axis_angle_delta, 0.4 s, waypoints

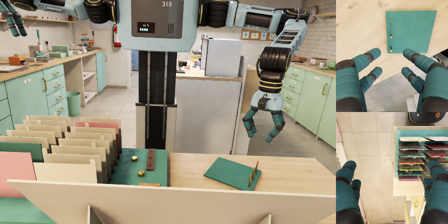R 364 -449 420, 0 0 -100, 0 100 0, 112, tips 19 -66 131, 19 66 131, -19 66 131, -19 -66 131. L 426 337 159, 0 0 -100, -56 -83 0, 35, tips 18 25 131, 19 -26 131, -19 -25 131, -19 25 131. Base. Camera 1062 40 441, -94 2 -33, 0 100 4

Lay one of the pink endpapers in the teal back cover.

right position: 0.1 0.1 -0.1; rotation: -0.14 0.26 0.95 0.5; gripper: 10.7; thumb: 0.0 0.7 0.0; index: 0.0 -0.7 0.0; middle: 0.0 -0.7 0.0; ring: 0.0 0.7 0.0
left position: 0.0 0.0 0.1; rotation: -0.32 -0.95 -0.03 0.2; gripper: 4.5; thumb: 0.0 0.9 0.0; index: 0.0 -0.8 0.0; middle: 0.0 -0.8 0.0; ring: 0.0 0.9 0.0
base: 0.0 0.0 0.0
